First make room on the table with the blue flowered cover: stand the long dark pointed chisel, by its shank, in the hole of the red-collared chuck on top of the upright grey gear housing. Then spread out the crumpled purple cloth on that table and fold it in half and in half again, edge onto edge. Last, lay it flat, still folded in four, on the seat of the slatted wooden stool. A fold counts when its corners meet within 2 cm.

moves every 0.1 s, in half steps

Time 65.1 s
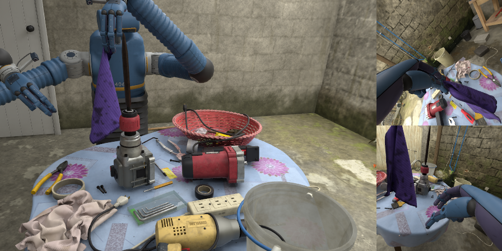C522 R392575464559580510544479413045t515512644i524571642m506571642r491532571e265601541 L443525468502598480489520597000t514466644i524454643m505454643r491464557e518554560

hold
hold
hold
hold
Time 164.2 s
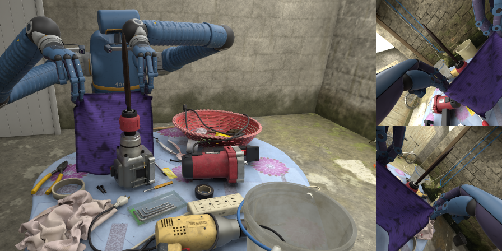C522 R429552428527591467557458430000t515533644i523545643m506545643r491536558e310580515 L471552454517591462464542583000t514460643i526456643m505455642r491464557e540521585

R480544537502500501500 L480544537501500503500e508520496
R478550539503500503500 L479548539504500501500e506518496
R477550541503500503500 L477552541506500502500e505520493
R476550542505500504500 L474552542506500502500e503524491
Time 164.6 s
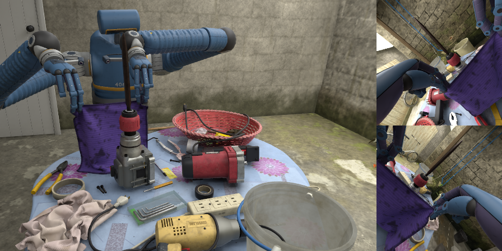C522 R423564437526591468558459429000t515533644i523545643m506545643r491536558e301587519 L466564463517592463463540584000t514460643i526456643m505455642r491464557e543524585

R478550543 L475552544506500502500e502524490
R476552542505500504500 L478552543506500502500e503522492
R476552542505500504500 L476550542506500502500e502524490
R476548542505500504500 L476550542506500502500e502524490
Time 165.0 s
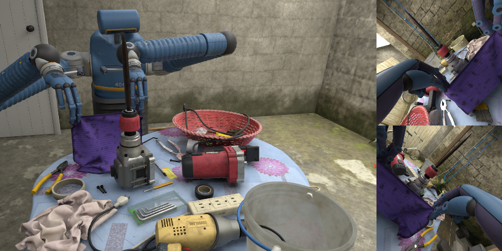C522 R417576446523593471558462428000t515533644i523545643m506545643r491536558e292593523 L460576472515593467463537585000t514460643i526456643m505455642r491464557e544527584

R478550543505498504500 L475550544e498522489
R477550545 L477552545504500501500e502526490
R475550544 L476550542e498528487
R475548544502500501500 L476548542e498528487
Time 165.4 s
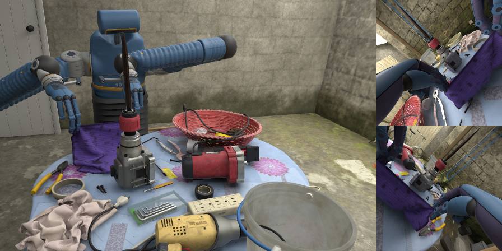C522 R412588455522594473560465428000t515533644i523545643m506545643r491536558e283598528 L455588481514594469463534586000t514460643i526456643m505455642r491464557e544531583

R474550544 L475550544e493524485
R475550544 L475550546e493524485
R475550544 L474550544502500501500e493530483
R477544541502500501500 L477546541504500501500e493524485
